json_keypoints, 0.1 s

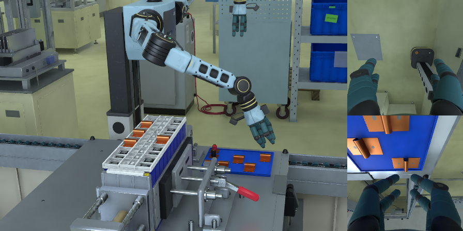R 566 -389 77, 46 0 -89, 0 100 0, 21, tips 18 -19 131, 19 19 131, -19 18 131, -19 -18 131. L 371 343 337, 0 0 -100, 0 -100 0, 112, tips 19 66 131, 19 -66 131, -19 -66 131, -19 66 131. Base. Camera 666 -2009 734, -25 91 -33, 97 25 -3
{"right": {"points": [510.2, -388.9, 183.0, 565.5, -409.4, 76.5, 565.7, -367.9, 76.6], "thumb": [18.5, -18.9, 130.9], "index": [18.6, 18.8, 130.5], "middle": [-18.6, 18.3, 130.8], "ring": [-18.6, -18.4, 130.6]}, "left": {"points": [371.2, 342.6, 456.8, 371.1, 276.7, 336.8, 371.0, 408.4, 336.8], "thumb": [18.6, 66.1, 131.0], "index": [18.6, -66.2, 131.0], "middle": [-18.6, -66.2, 131.0], "ring": [-18.6, 66.1, 131.0]}, "base": [0.0, 0.0, 0.000]}

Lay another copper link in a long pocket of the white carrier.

{"right": {"points": [515.8, -386.4, 160.2, 571.8, -407.5, 54.2, 572.0, -366.0, 54.1], "thumb": [18.5, -19.7, 131.0], "index": [18.6, 19.0, 130.5], "middle": [-18.6, 17.6, 130.8], "ring": [-18.6, -17.9, 130.6]}, "left": {"points": [370.8, 342.5, 457.1, 370.8, 276.6, 337.2, 370.7, 408.3, 337.1]}}
